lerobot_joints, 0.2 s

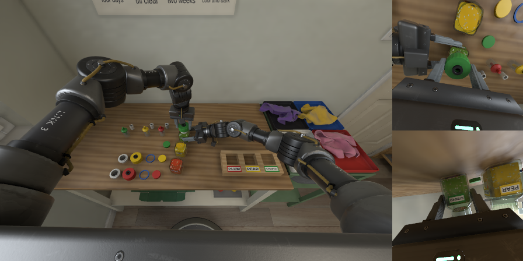R joints 55 16 -83 65 -23 15 47, 596 63 47, 17 88 -44, -98 19 0, 58. L joints 90 2 -110 64 -72 8 145, 598 74 115, 0 0 -100, 13 99 0, 55. Torso joints 791. Base. Camera 126 1 680, 62 1 -79, 2 -100 0
{"right_j1.pos": 54.8, "right_j2.pos": 15.5, "right_j3.pos": -82.9, "right_j4.pos": 64.7, "right_j5.pos": -23.0, "right_j6.pos": 15.2, "right_j7.pos": 46.6, "right_grip.pos": 52, "left_j1.pos": 89.9, "left_j2.pos": 2.2, "left_j3.pos": -109.6, "left_j4.pos": 63.5, "left_j5.pos": -72.3, "left_j6.pos": 8.2, "left_j7.pos": 145.3, "left_grip.pos": 50, "t1.pos": 791.1, "forward.pos": 0.0, "left.pos": 0.0, "turn_left.pos": 0.0}

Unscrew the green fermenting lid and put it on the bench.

{"right_j1.pos": 54.8, "right_j2.pos": 15.5, "right_j3.pos": -82.8, "right_j4.pos": 64.8, "right_j5.pos": -22.8, "right_j6.pos": 15.1, "right_j7.pos": 46.6, "right_grip.pos": 41, "left_j1.pos": 92.4, "left_j2.pos": 3.4, "left_j3.pos": -110.8, "left_j4.pos": 66.9, "left_j5.pos": -71.8, "left_j6.pos": 9.9, "left_j7.pos": 145.8, "left_grip.pos": 43, "t1.pos": 790.8, "forward.pos": 0.1, "left.pos": 0.0, "turn_left.pos": 0.0}
